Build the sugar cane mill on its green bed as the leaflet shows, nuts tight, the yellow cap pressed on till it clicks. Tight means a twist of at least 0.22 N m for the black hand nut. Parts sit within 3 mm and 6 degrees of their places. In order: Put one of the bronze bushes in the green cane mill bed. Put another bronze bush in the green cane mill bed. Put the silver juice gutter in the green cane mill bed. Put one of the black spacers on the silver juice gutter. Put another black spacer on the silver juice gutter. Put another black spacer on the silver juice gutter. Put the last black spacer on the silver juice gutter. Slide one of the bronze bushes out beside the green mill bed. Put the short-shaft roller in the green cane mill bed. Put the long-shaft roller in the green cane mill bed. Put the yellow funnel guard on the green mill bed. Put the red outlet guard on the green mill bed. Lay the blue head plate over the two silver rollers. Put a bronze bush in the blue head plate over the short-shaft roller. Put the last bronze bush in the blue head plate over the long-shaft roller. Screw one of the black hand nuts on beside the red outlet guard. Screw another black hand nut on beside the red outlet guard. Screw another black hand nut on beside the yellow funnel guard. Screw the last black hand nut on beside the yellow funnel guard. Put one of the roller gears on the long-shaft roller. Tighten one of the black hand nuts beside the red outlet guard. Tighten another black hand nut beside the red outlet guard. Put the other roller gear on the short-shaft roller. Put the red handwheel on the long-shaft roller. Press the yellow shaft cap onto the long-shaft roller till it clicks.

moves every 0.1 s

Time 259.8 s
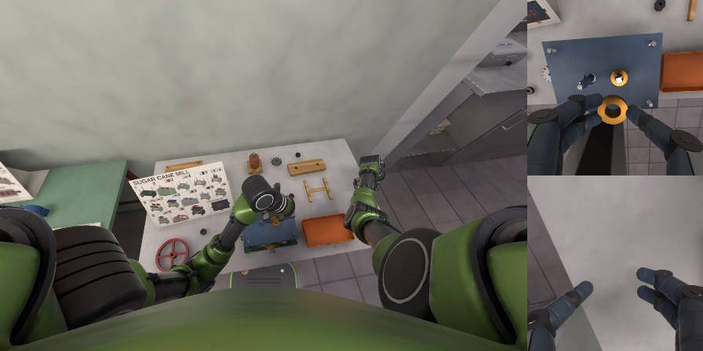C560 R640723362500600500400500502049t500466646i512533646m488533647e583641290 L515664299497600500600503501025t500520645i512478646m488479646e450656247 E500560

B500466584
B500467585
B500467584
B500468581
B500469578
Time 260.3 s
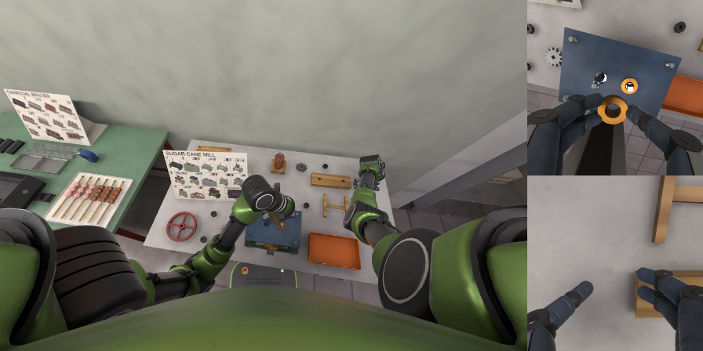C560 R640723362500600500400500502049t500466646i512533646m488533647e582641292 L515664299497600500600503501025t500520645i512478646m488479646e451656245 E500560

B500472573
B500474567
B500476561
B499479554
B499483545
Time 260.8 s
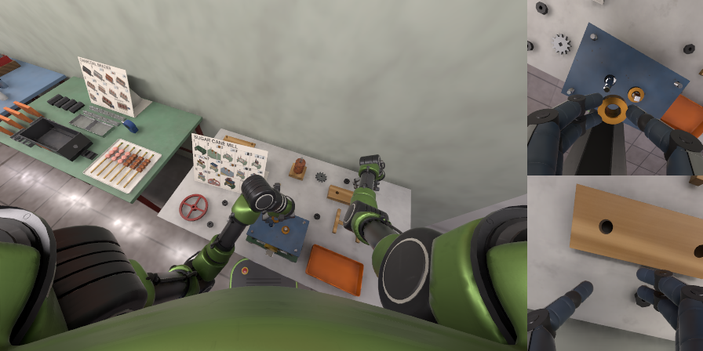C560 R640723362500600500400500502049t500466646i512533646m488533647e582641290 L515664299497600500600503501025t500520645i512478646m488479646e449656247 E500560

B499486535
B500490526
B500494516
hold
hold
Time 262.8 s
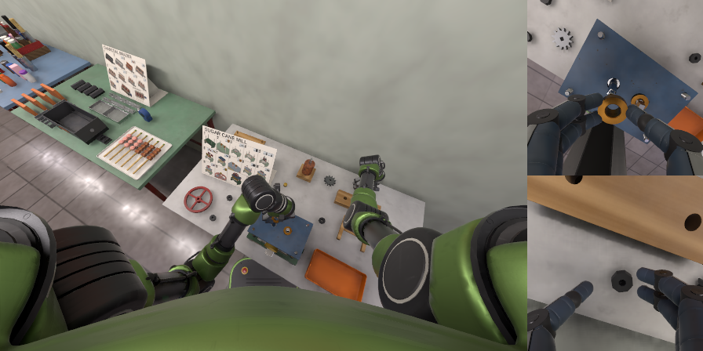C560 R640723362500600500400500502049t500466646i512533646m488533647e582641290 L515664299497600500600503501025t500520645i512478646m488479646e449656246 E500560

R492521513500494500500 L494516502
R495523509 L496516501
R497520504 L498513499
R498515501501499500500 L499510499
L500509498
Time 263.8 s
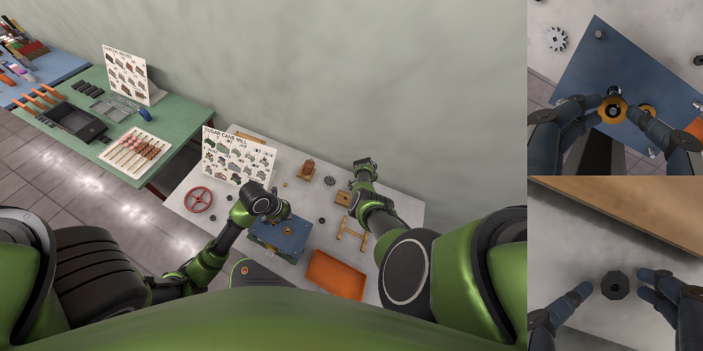C560 R638733366500600500400500496049t500466646i512533646m488533647e585635298 L514673300499600501600501501025t500520645i512478646m488479646e445656242 E500560

Rt500504500i500496500m500496500 L499510499
Rt500505500i500495500m500495500 L499520498
Rt500505500i500495500m500495500 L499527498
Rt500505500i500495500m500495500 L499526498
Rt500505500i500495500m500495500 L499522499
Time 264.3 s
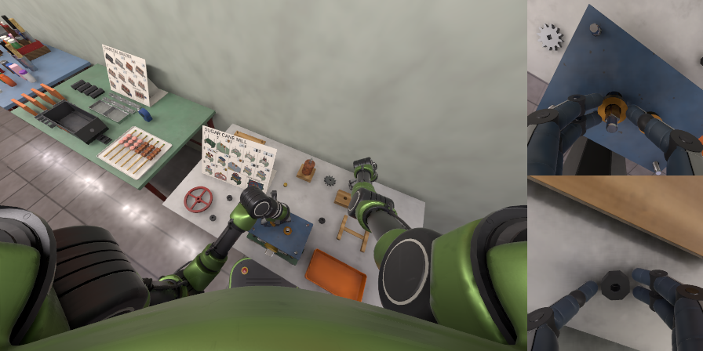C560 R638733366500600500400500496037t500472646i512527646m488527647e585635298 L514681300499600501600501501025t500520645i512478646m488479646e443656239 E500560

Rt500505500i500495500m500495500 L499516499
Rt500505500i500495500m500495500 L499510499
Rt500505500i500495500m500495500
Rt500505500i500495500m500495500
Rt500501500i500499500m500495500
Rt500504498i500498499m500498499
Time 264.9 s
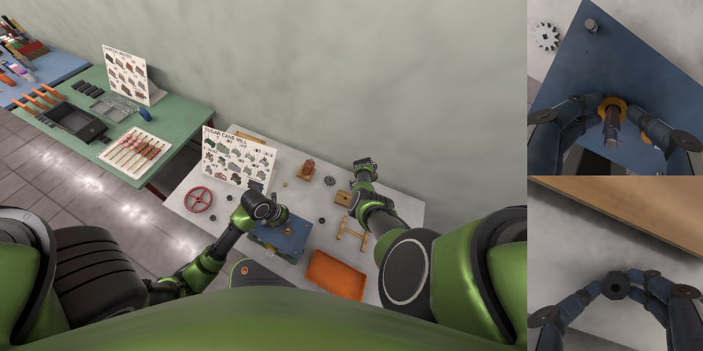C560 R638733366500600500400500496026t500477646i512521647m488521647e585635298 L514684300499600501600501501025t500520645i512478646m488479646e442656238 E500560

Rt500509497i500494498m500495498
Rt500514495i500490497m500492497
R499497499m500490497
R499487499i500489497
R499477499m500489497
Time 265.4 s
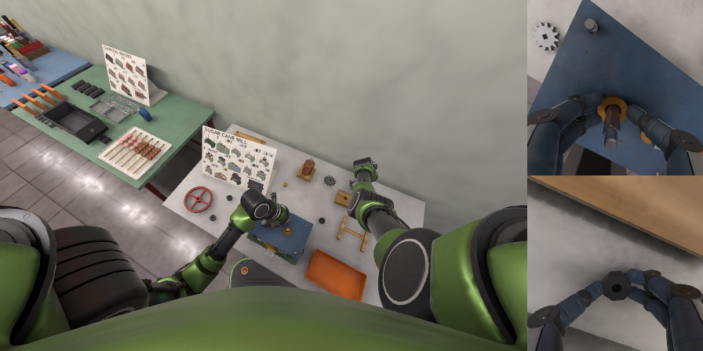C560 R638733366500600500400500496024t500480645i512521646m488521647e585635298 L514684300499600501600501501025t500520645i512478646m488479646e442656238 E500560

R499470499
R499470498
R499478498
hold
hold
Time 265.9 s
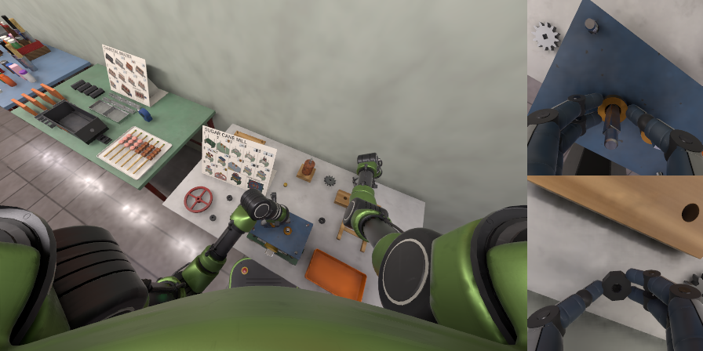C560 R638723366500600500400500496023t500480645i512521646m488520647e582640292 L514684300499600501600501501025t500520645i512478646m488479646e442656238 E500560

R499498500
hold
hold
Lt500495499i500505499m500506499
L499499499t500499500i500501500m500501500
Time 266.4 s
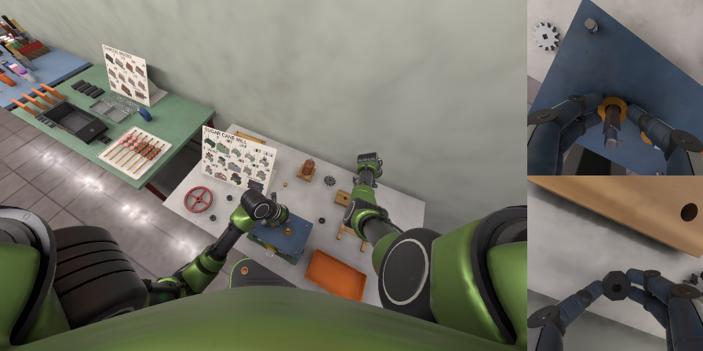C560 R638723366500600500400500496023t500480645i512521646m488520647e582640292 L514684300499600501600501501025t500520645i512478646m488478647e442656238 E500560

Lt500502500i500499500m500499500
Lt500503500i500497500m500497500
L500499499t500504500i500496500m500496500
L500496499t500509500i500492500m500492500
L499484499t500511500i500492500m500491500
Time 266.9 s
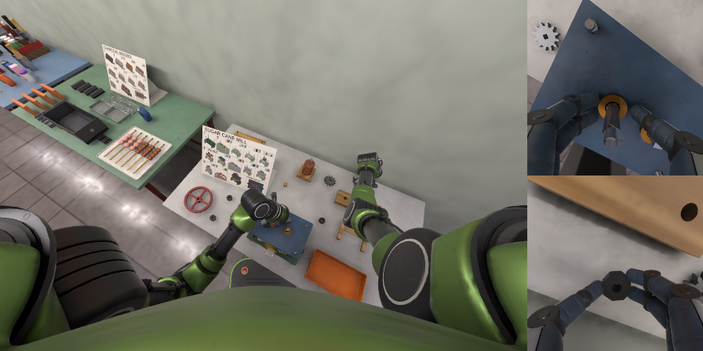C560 R638723366500600500400500496023t500480645i512521646m488520647e582640292 L514684300499600501600501501039t500528646i512472646m488472647e442656238 E500560

L499469499
L498453500
L495445503500501500500
L481454514500504500500
L465472527501507499500
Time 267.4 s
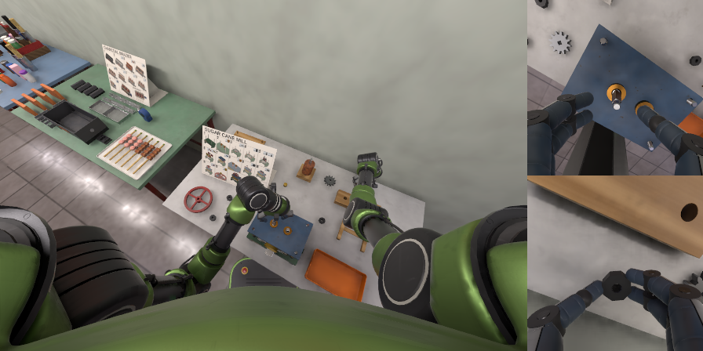C560 R638723366500600500400500496023t500480645i512521646m488520647e582640292 L511666302500600501600500499050t500534646i512467646m488467647e447656244 E500560

L453497536502509499500
L449517539503509498500
L450531539504509498500
L451538537505509499500
L453541537505509499500
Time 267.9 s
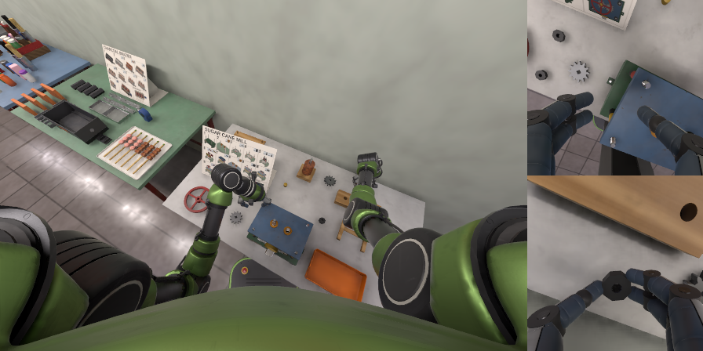C560 R638723366500600500400500496023t500480645i512521646m488520647e582640292 L492674318503600506599498486050t500534646i512467646m488467647e447656243 E500560

L454544536504509500500
L457547534502508501500
L459551532500508502500
L461553531498508503500
L461553531497508503500
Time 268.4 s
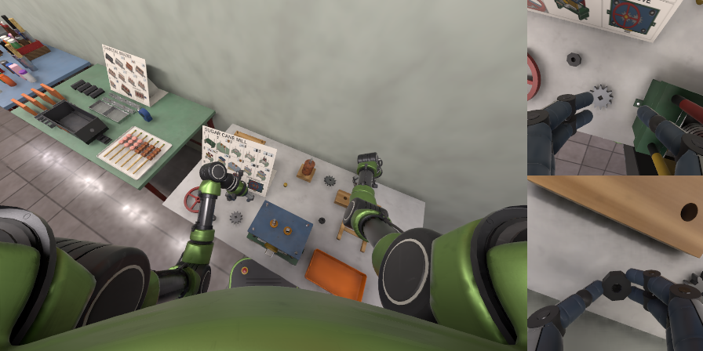C560 R638723366500600500400500496023t500480645i512521646m488520647e582640292 L475694332503600506597499474050t500534646i512467646m488467647e448656247 E500560

L461553531497507503500
L461553531496507502500
L462553530497507502500
L463551529497507501500
L468543525499506501500
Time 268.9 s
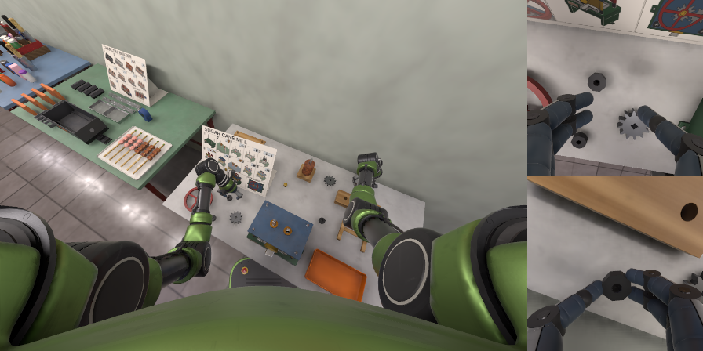C560 R638723366500600500400500496023t500480645i512521646m488520647e582640292 L460716344501600500593499464050t500534646i512467646m488467647e447654262 E500560

L474533519499505501500
L484519511
L492509505
hold
L499500500501500500500
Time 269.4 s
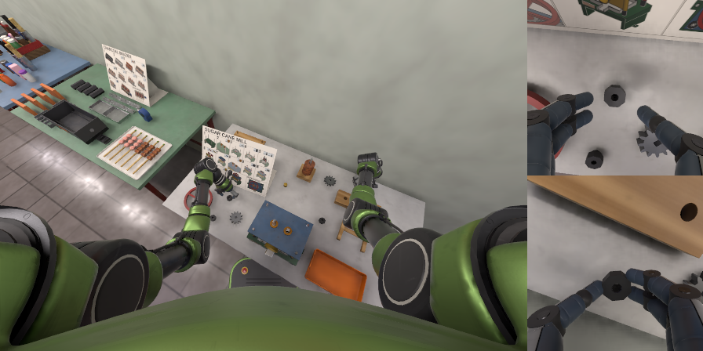C560 R638723366500600500400500496023t500480645i512521646m488520647e582640291 L455723348500600499592500461050t500534646i512467646m488467647e445652270 E500560

hold
hold
hold
L500509499
L500518499
L501524498
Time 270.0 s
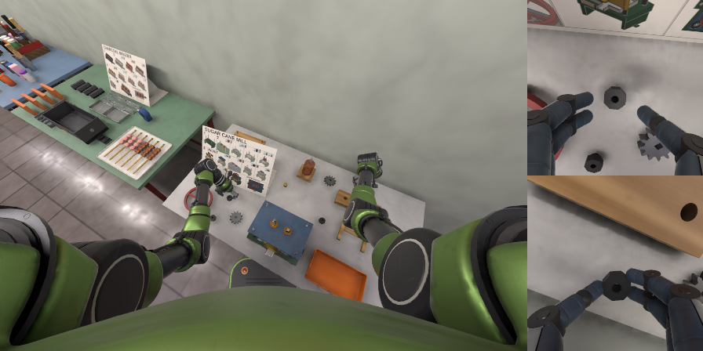C560 R638723366500600500400500496023t500480645i512521646m488520647e582640292 L455725348500600500592500461050t500534646i512467646m488467647e445652271 E500560

Rt500511497i500489496m500489496 L500524498
L500519498
L500514499
L500508499
hold
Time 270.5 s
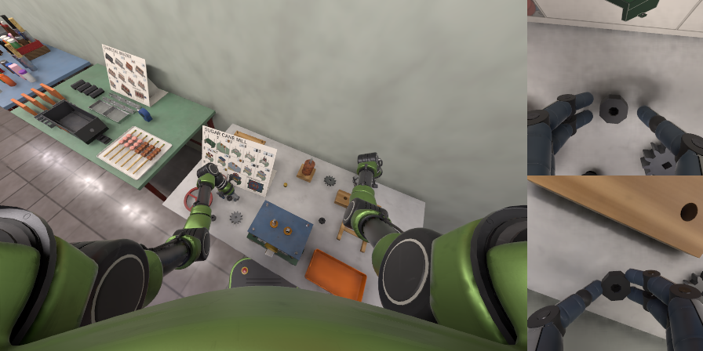C560 R638723366500600500400500496023t500479645i512520646m488520646e582640291 L455733348500600500592500461050t500534646i512467646m488467647e445652272 E500560

hold
hold
Lt500496500i500504500m500504500
L499499499t500495500i500505500m500505500
Lt500495500m500505500
Lt500495500i500505500m500505500
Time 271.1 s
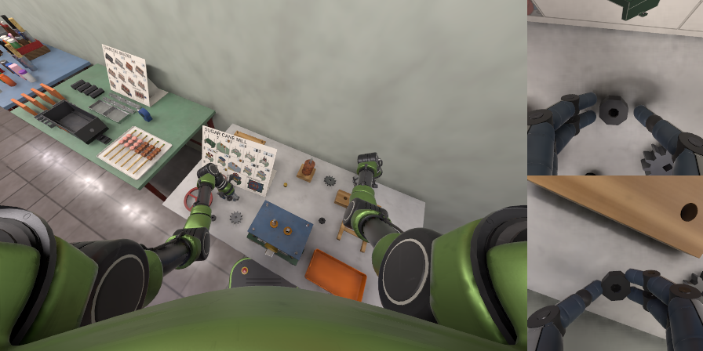C560 R638723366500600500400500496023t500479645i512520646m488520646e582640292 L455733348500600500592500461041t500530646i512471646m488471647e445652273 E500560

Lt500495500i500505500m500505500
Lt500495500i500505500m500505500
Lt500495500i500505500m500505500
Lt500495500i500505500m500505500
Lt500495500i500505500m500505500
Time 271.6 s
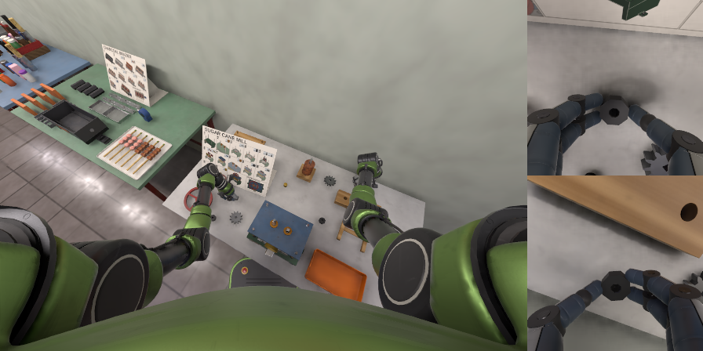C560 R638723366500600500400500496023t500479645i512520646m488520646e582640292 L455733348500600500592500461027t500523646i512478647m488478647e445652272 E500560

Lt500498500i500505500m500505500
Lt500497499i500502499m500503499
Lt500492497i500505498m500506498
Lt500487495i500508497m500509497
Lt500486495i500509497m500509497
Li500510497m500510497
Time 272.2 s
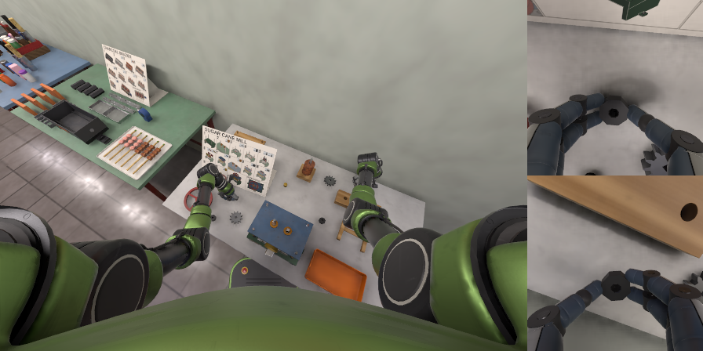C560 R638723366500600500400500496023t500479645i512520646m488520646e582640292 L455733348500600500592500461024t500521645i512479646m488480647e445652272 E500560

Lt500488496
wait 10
L499498499
L499488499
L499477499
L500470499
L500471499
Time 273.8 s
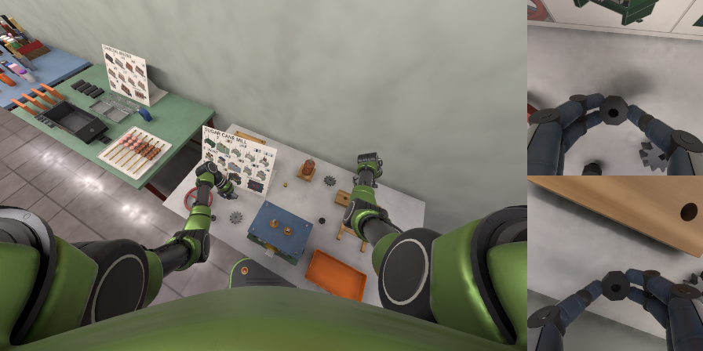C560 R638723366500600500400500496023t500479645i512520646m488520646e582640291 L455728348500600500592500461024t500520645i512479646m488480647e445652271 E500560

L500480499
hold
hold
hold
Lt500489497m500511496
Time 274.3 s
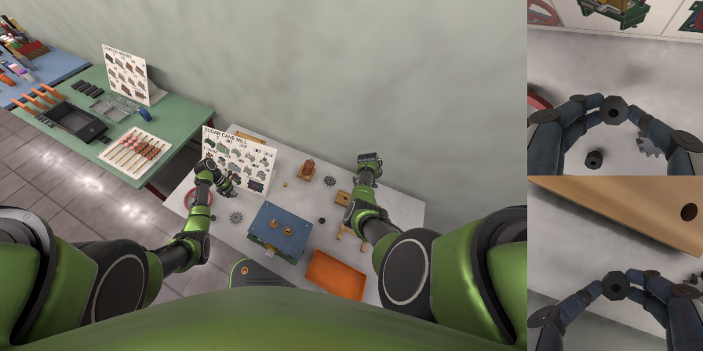C560 R638723366500600500400500496023t500479645i512520646m488520646e582640292 L455723348500600500592500461024t500520645i512479646m488480647e446652270 E500560

hold
R494496497 L506497499500501500500
R483492493 L517493500
R468486488499500500500 L532488501500503500500
R455480483 L547484501500504500500
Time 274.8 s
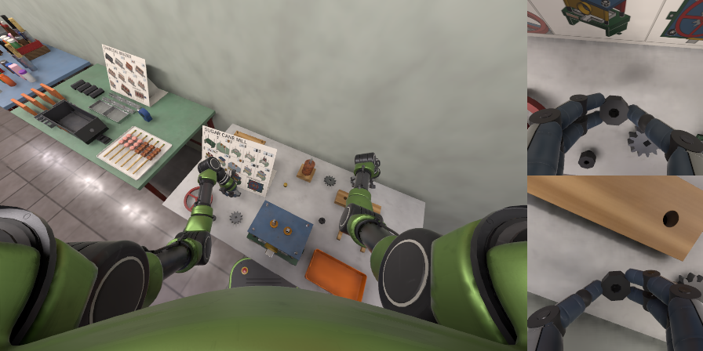C560 R632720364500600500400500496023t500479645i512520646m488520646e579643288 L461721348500600500591500459024t500521645i512480646m488480646e447652270 E500560

R446476481 L556481499500505501500
R441475479498500501500 L561480497500505501500
R440475479 L563480494500505501500
R440476479 L563480491500505500500
R446478481498500501500 L563480488500505500500
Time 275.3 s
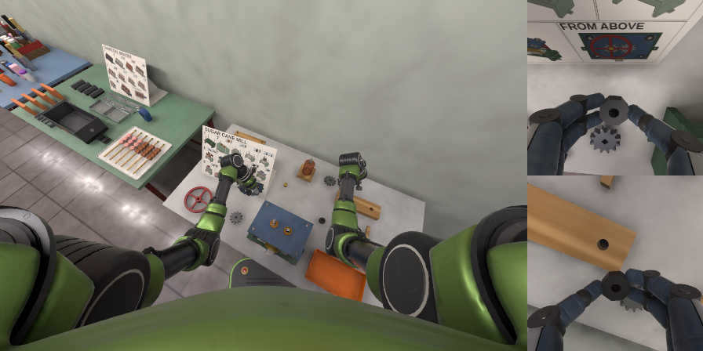C560 R609711356500600498400500496023t500479645i512520646m488520646e567651274 L486713347498600500588502453024t500521645i512480646m488480646e453652271 E500560

R456482484 L563480485500505500500
R469487489 L562482483500505500500
L562485479500505500500
L561489476500505500500
L560493473500505500500
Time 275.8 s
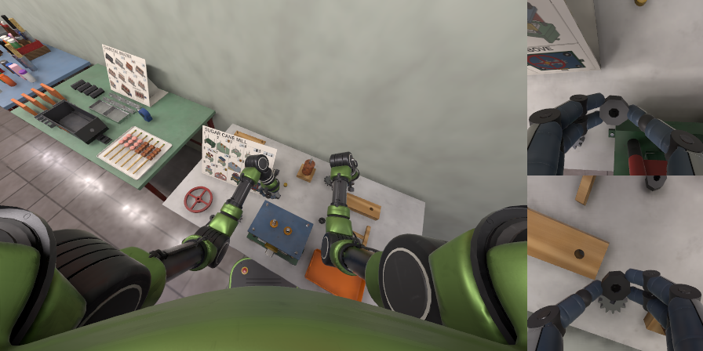C560 R599707352499600497400499496023t500479645i512520646m488520646e563653269 L512707340497600500585503447024t500521645i512480646m488480646e460651271 E500560

R499499499500500501500 L559496469499505500500
L557498466499505500500
L556499464500505500500
Rt500512496i500491497m500490497 L554499463500505500500
L547500465500504500500
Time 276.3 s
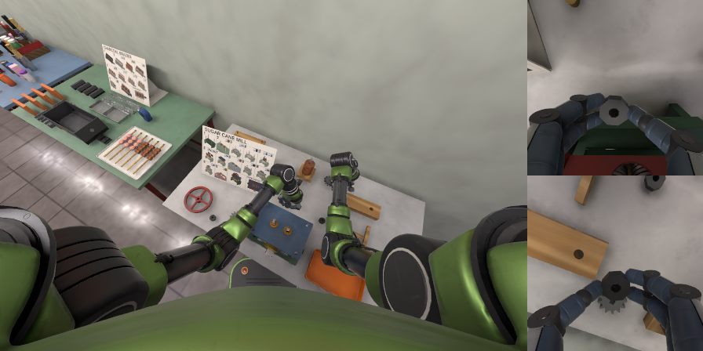C560 R599707352499600497400499496023t500479645i512520646m488520646e563653269 L535707327496600500581504441024t500521645i512480646m488480646e468650270 E500560

L537501471500503499500
L524502480500502499500
hold
L504501495
hold
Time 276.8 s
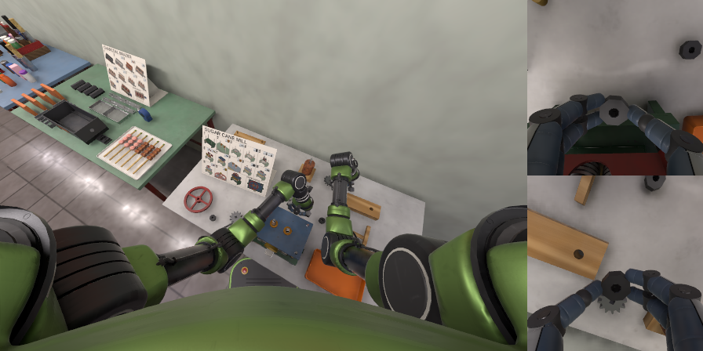C560 R599707352499600497400498496023t500479645i512520646m488520646e563653269 L543707321496600500579503439024t500521645i512480646m488480646e471650269 E500560

L499499498
hold
hold
R499498499
R499495499e500496501 L499496499e501496501
R499489499e500490501 L499490499e501490501
